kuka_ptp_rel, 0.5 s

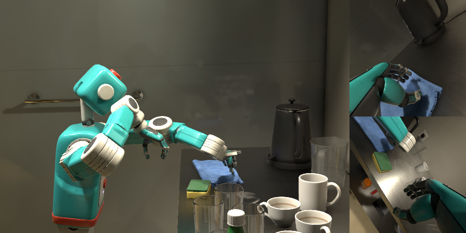R joints 130 61 -73 136 -80 95 -112, 269 -121 170, -1 0 -100, 98 18 0, 31, tips 10 10 82, 13 51 83, 3 51 83, -8 52 80, -18 53 72. L joints 104 3 -110 47 55 -95 125, 512 121 47, 34 20 -92, -20 -94 -27, 31, tips 10 -11 82, 14 -51 83, 3 -51 83, -8 -51 81, -18 -53 72. Torso joints 259. Camera 377 -1461 564, -4 98 -21, 100 3 -3

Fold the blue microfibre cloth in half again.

R: PTP_REL {A1 -0.01, A2 -0.05, A3 -0.02, A4 -0.03, A5 -0.03, A6 -0.01, A7 0.00}
L: PTP_REL {A1 -0.64, A2 -2.60, A3 7.40, A4 -5.78, A5 10.83, A6 -19.24, A7 0.02}
